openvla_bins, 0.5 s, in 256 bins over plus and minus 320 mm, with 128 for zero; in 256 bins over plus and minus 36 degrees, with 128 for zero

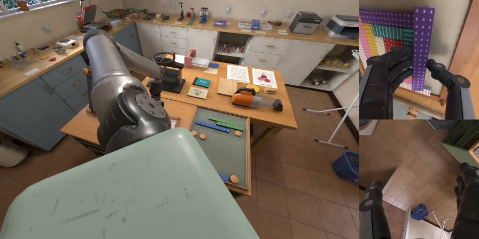R 462 370 72, 0 62 79, -44 -71 55, 126, tips 0 -75 145, 23 74 147, 0 74 147, -23 74 147. L -157 -9 852, -8 82 57, 25 -53 81, 21, tips 0 21 145, 23 -18 147, 0 -18 146, -23 -17 147. Base. Head 64 52. Camera 728, 0 -62 -79

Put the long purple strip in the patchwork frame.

128 128 128 128 128 128 255 128 128 128 128 128 128 128 128 128 128 128 128 128 136 136 128 127 127 12 128 128 128 128 128 128 128 128 128 128 128 128 128 128 128 128 128
